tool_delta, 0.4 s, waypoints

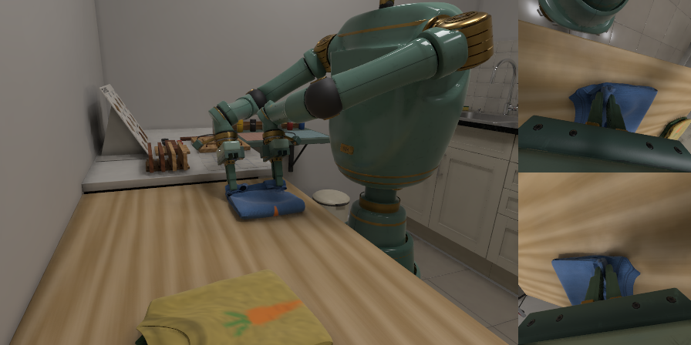R -72 308 890, 15 91 -39, -29 42 86, 6. L 62 308 932, 10 91 -41, 29 -42 -86, 8. Base. Camera 347, 0 29 96, 100 -2 0

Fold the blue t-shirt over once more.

R500500500500500500512 L500500500500500500515 B500500500
